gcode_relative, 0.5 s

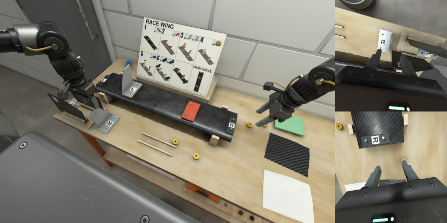R 633 -140 143, 0 31 -95, 99 11 3, 58. L 376 530 158, 0 0 -100, -3 100 0, 53. Base. Head 26 52. Camera 118 32 679, 55 27 -79, 44 -90 0

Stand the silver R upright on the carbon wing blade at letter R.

T1 G91 G1 X44.7 Y-23.2 Z-55.7 A1.7 B2.3 C-11.8 S58.0
T2 G91 G1 X0.0 Y0.0 Z0.0 A0.0 B0.0 C0.0 S51.1
